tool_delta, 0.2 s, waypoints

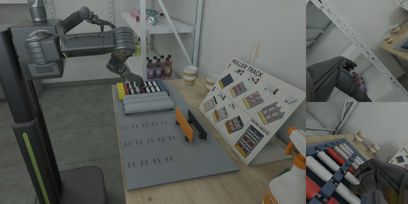R -86 498 1114, 14 99 2, 96 -14 23, 17, tips 12 23 105, 21 52 106, 5 52 105, -9 35 47, -18 35 43. L -301 260 1518, 30 95 9, -91 31 -27, 81, tips 13 10 103, 18 -89 104, 3 -90 105, -11 -90 102, -24 -88 86. Base. Camera 541, 0 46 89, 100 0 0

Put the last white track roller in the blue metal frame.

R500500500500500500505t500497500i500503500m500503500r500500500l500500500 L500500500t500500500 B500500500
